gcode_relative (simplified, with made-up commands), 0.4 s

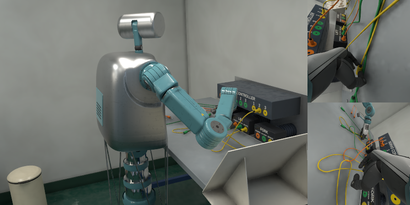R 446 -162 111, 23 -8 -97, 30 95 0, 13, tips 17 27 107, 17 66 108, 6 44 74. L 528 257 1, 45 22 -87, -44 90 0, 12, tips 17 -28 106, 18 -66 108, 6 -44 74. Base. Camera -342 -1386 653, 30 92 -26, 94 -33 -7

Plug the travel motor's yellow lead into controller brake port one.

T1 G91 G1 X0.0 Y0.0 Z0.0 A0.0 B0.0 C0.0 S12.8
T2 G91 G1 X0.5 Y-0.5 Z0.0 A-0.2 B0.3 C-0.3 S10.8
T2 M100 (thumb) 0.3 -1.3 0.0
